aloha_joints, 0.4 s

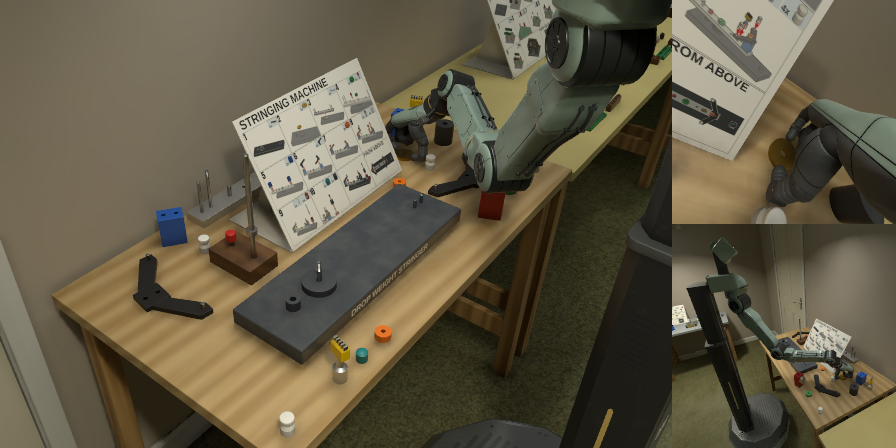R joints 40 29 69 22 -68 -38, 641 -364 2, 0 0 -100, 100 -9 0, 30, tips 22 22 130, 22 90 131, 8 52 86, -13 49 76. Torso joints 605. Base. Camera -241 887 895, 54 -60 -59, -74 -67 1
[0.707, 0.507, 1.200, 0.389, -1.182, -0.671, 0.26, 0.022, 0.022, 0.130, 0.022, 0.090, 0.131, 0.008, 0.052, 0.086, -0.013, 0.049, 0.076, 0.605, 0.000, 0.000, 0.000]

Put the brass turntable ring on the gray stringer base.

[0.704, 0.503, 1.205, 0.387, -1.182, -0.667, 0.26, 0.022, 0.022, 0.130, 0.022, 0.090, 0.131, 0.008, 0.052, 0.089, -0.013, 0.048, 0.079, 0.605, 0.000, 0.000, 0.000]
